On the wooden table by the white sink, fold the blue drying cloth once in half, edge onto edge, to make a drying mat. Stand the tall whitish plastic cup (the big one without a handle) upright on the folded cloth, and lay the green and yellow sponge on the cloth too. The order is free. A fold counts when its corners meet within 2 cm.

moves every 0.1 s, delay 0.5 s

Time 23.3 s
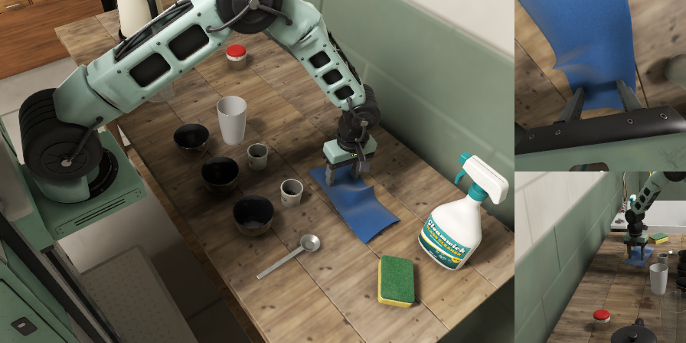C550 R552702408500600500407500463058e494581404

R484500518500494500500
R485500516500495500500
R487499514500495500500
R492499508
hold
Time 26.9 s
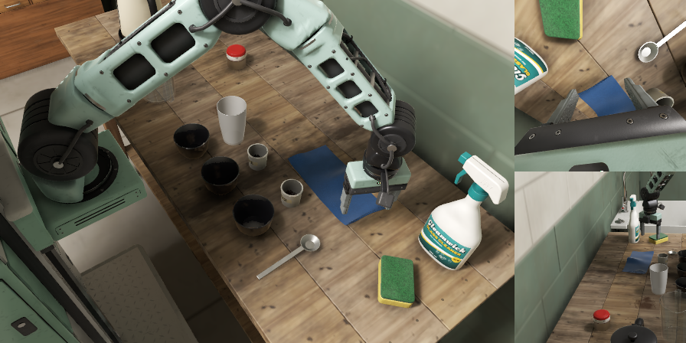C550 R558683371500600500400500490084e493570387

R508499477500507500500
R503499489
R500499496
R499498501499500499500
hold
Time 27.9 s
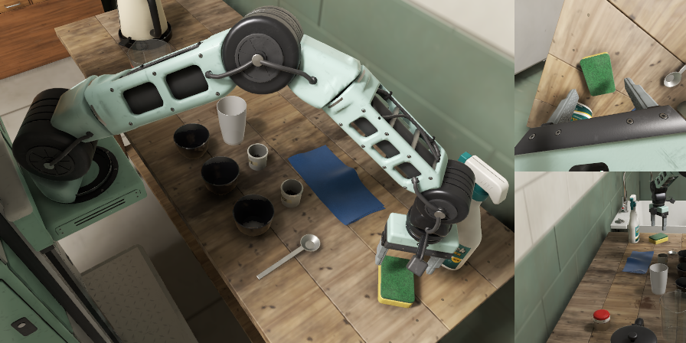C550 R570684341500600500402500520084e502582370

R499524500
R499522500
R499518500
R498514500
R498507500
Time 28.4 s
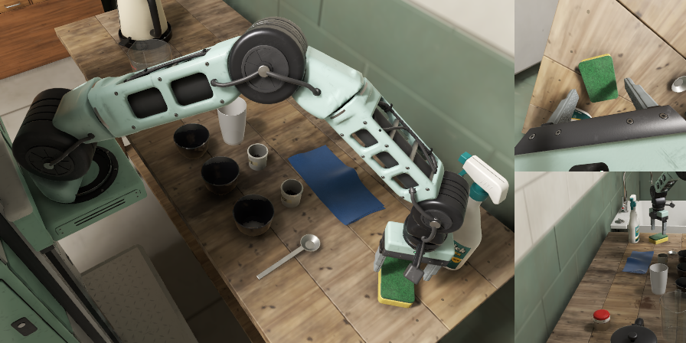C550 R571691341500600500402500520084e504586370

hold
hold
hold
hold
R499499500500500500497
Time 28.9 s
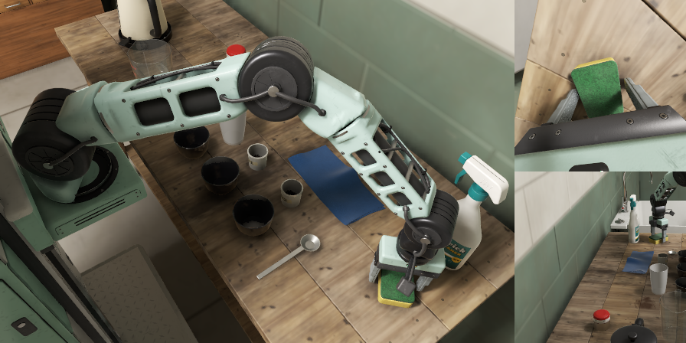C550 R571702341500600500402500520084e507594369

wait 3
R498498501500500500497
hold
R499498500500500500497
hold
R499499500500500500497
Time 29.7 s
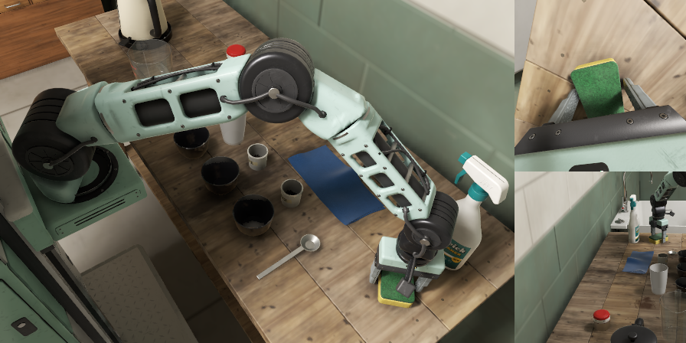C550 R571702340500600500402500520081e507594369

hold
R499499500500500499497
hold
R498498501500500500497
R498498501
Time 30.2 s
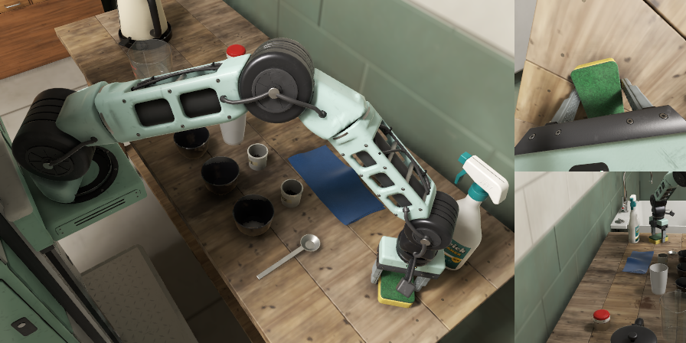C550 R571702341500600500402500520075e507594369

R499498500500500500497
hold
R499499500500500500497
hold
R498498501500500500497
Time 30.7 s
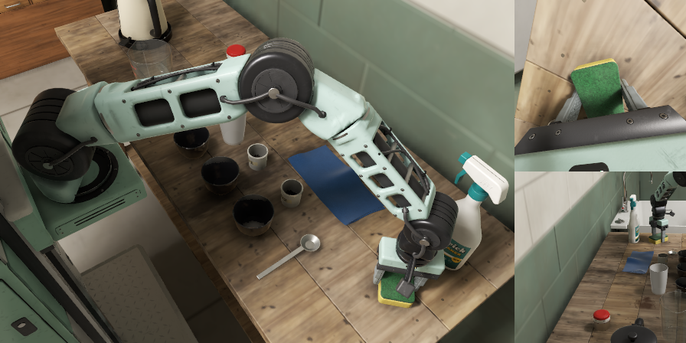C550 R571702341500600500402500520066e507594369

hold
R499499500500500499497
R499499500
R499498500500500500497
hold
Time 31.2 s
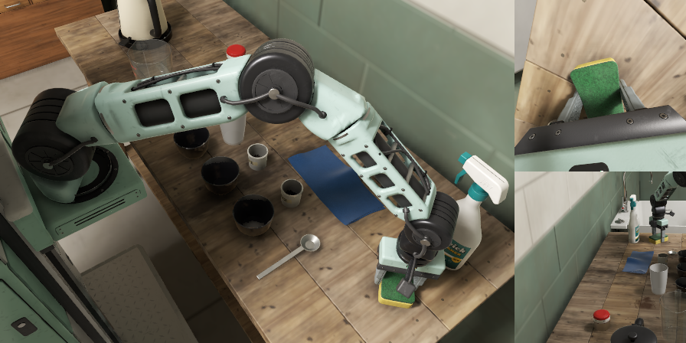C550 R571702340500600500402500520061e507594368

R498499500500500500497
hold
R499499501500500500497
hold
R499493500500500500497
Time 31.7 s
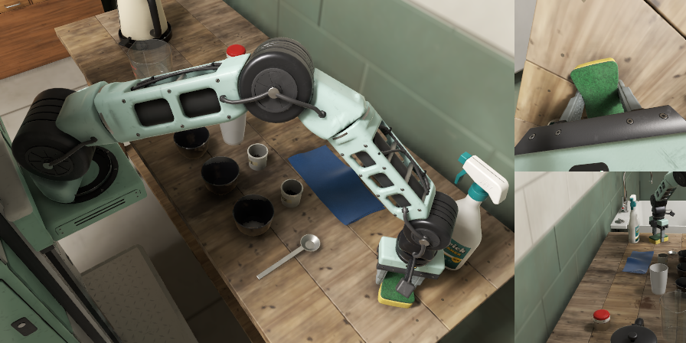C550 R571702341500600500402500520055e507594368

R498482500
R498469501
R498459503
R497460509500498500497
R494468519500493500500
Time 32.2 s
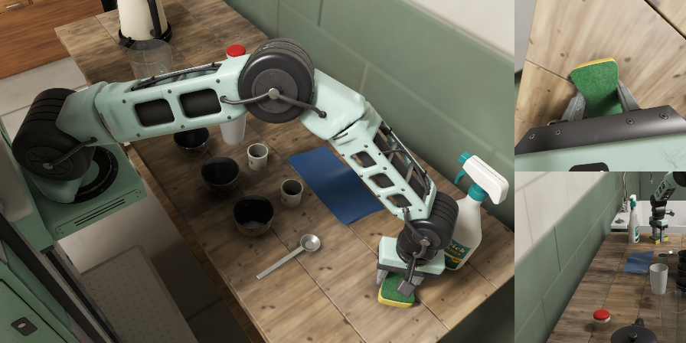C550 R571702341500600500402500520052e507594368

R490480529500489500500
R488490538500485500500
R486498544500483500500
R485501546500483500500
R485501546500483500500
